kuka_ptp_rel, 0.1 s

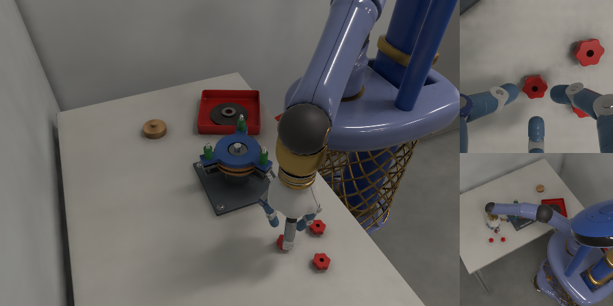R joints -56 44 -14 75 11 63 -79, 433 412 57, -1 -1 -100, -50 86 0, 37, tips 0 -29 146, 22 12 145, -21 12 145. Torso joints 498. Camera 673 758 647, -25 -68 -69, -94 35 -1

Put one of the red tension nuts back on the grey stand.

PTP_REL {A1 0.07, A2 0.28, A3 0.09, A4 0.13, A5 0.06, A6 -0.41, A7 -0.06}
GRIP(42.3)
